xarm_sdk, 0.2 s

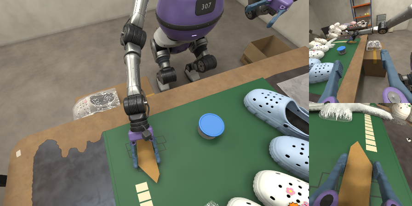R 757 -533 20, 82 -12 -57, -14 -99 0, 67. L 416 93 228, 20 -96 -19, -97 -22 11, 100. Camera 872 -514 601, -50 13 -86, 34 94 -5
right.set_servo_cartesian([756.8, -533.2, 19.8, -179.7, -55.5, -8.4])
right.set_gripper_position(569)
left.set_servo_cartesian([416.5, 93.1, 228.2, 150.4, -77.3, -47.9])
left.set_gripper_position(850)

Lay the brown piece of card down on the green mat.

right.set_servo_cartesian([756.6, -533.3, 20.0, -179.7, -55.5, -8.4])
right.set_gripper_position(765)
left.set_servo_cartesian([416.4, 93.2, 227.9, 150.4, -77.3, -47.9])
